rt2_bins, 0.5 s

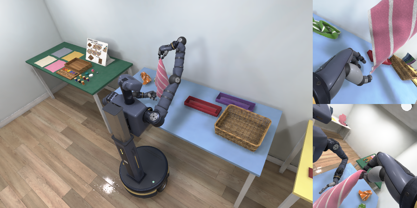R 482 -4 518, -21 37 -91, -44 79 42, 0, tips 14 38 126, 16 53 126, 6 45 63, -11 43 56, -22 42 51. L 415 30 111, 0 -97 -26, -100 1 0, 27, tips 15 -18 125, 15 -76 125, 6 -43 74, -10 -40 66, -22 -39 59. Base. Camera -640 -870 1336, 55 48 -69, 58 -81 -10

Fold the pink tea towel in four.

0 128 128 128 128 128 128 255 128 128 128 128 128 128 128 128 128 128 128 128 128 128 128 128 112 123 128 128 128 184 128 128 128 128 128 128 128 128 128 128 128 128 128 128 128 128 128 128
